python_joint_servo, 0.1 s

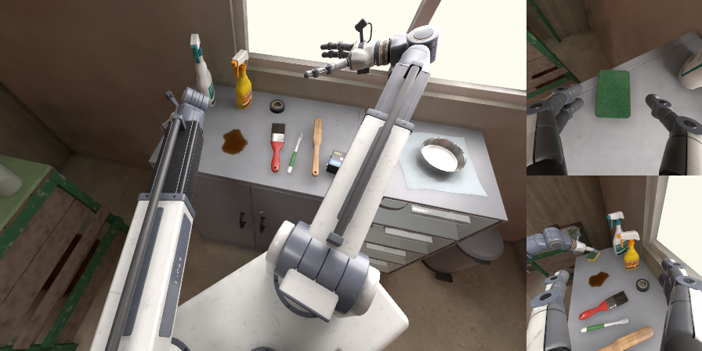R joints 62 102 116 69 -102 16, 478 -502 310, 75 54 -39, 54 -84 -12, 126, tips 0 -75 146, 12 74 147, -12 74 147. L joints -32 88 184 -32 -62 145, 710 -114 76, 62 17 -77, 25 -97 -1, 89, tips 0 54 145, 12 -53 146, -12 -53 146. Torso joints 680. Camera 19 -38 736, 45 -28 -85, -53 -85 0
right.servo_j([1.084, 1.789, 0.116, 1.205, -1.776, 0.282])
right.gripper.move(0.126)
right.move_thumb(0.000, -0.075, 0.146)
right.move_index(0.012, 0.074, 0.147)
right.move_middle(-0.012, 0.074, 0.147)
left.servo_j([-0.566, 1.530, 0.184, -0.558, -1.090, 2.534])
left.gripper.move(0.089)
left.move_thumb(0.000, 0.054, 0.145)
left.move_index(0.012, -0.053, 0.146)
left.move_middle(-0.012, -0.053, 0.146)
torso.move(0.680)

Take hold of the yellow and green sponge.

left.servo_j([-0.553, 1.491, 0.191, -0.568, -1.056, 2.554])
left.gripper.move(0.082)
left.move_thumb(0.000, 0.049, 0.145)
left.move_index(0.012, -0.050, 0.146)
left.move_middle(-0.012, -0.050, 0.146)
